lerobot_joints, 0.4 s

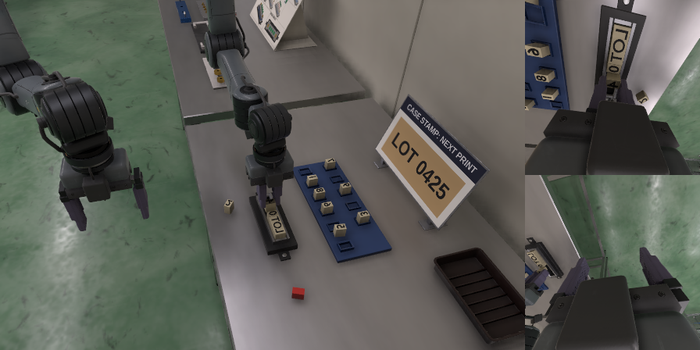R joints 20 -7 -27 91 8 -112 20, 489 -36 207, 0 0 -100, 0 -100 0, 94. L joints -7 1 0 102 14 -94 -14, 389 273 65, 1 0 -100, 0 -100 0, 23. Torso joints 622. Base. Camera 1001 94 712, -72 19 -67, 26 97 0
{"right_j1.pos": 19.8, "right_j2.pos": -6.9, "right_j3.pos": -26.8, "right_j4.pos": 91.3, "right_j5.pos": 7.8, "right_j6.pos": -112.2, "right_j7.pos": 20.2, "right_grip.pos": 100, "left_j1.pos": -7.4, "left_j2.pos": 1.0, "left_j3.pos": 0.3, "left_j4.pos": 102.1, "left_j5.pos": 14.3, "left_j6.pos": -94.2, "left_j7.pos": -14.2, "left_grip.pos": 25, "t1.pos": 622.0, "forward.pos": 0.0, "left.pos": 0.0, "turn_left.pos": 0.0}

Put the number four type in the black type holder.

{"right_j1.pos": 19.8, "right_j2.pos": -6.9, "right_j3.pos": -26.8, "right_j4.pos": 91.2, "right_j5.pos": 7.8, "right_j6.pos": -112.2, "right_j7.pos": 20.2, "right_grip.pos": 100, "left_j1.pos": -7.5, "left_j2.pos": 0.9, "left_j3.pos": 0.5, "left_j4.pos": 101.7, "left_j5.pos": 14.2, "left_j6.pos": -93.7, "left_j7.pos": -14.4, "left_grip.pos": 19, "t1.pos": 622.0, "forward.pos": 0.0, "left.pos": 0.0, "turn_left.pos": 0.0}
